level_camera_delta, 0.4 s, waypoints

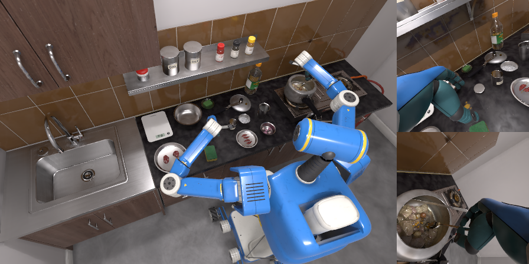R 741 995 1055, 25 95 -20, 85 -12 51, 0, tips 18 35 107, 19 53 109, 6 44 67. L 133 1075 728, 28 96 9, 27 1 -96, 73, tips 15 -3 124, 21 -90 126, 4 -91 125. Base. Camera 2105, 3 84 55, 100 -3 0

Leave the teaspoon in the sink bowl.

R500500500500500500501t500503498i500497498m500500500 L497494495498500503499t500500500i500500500m500500500 B500500500
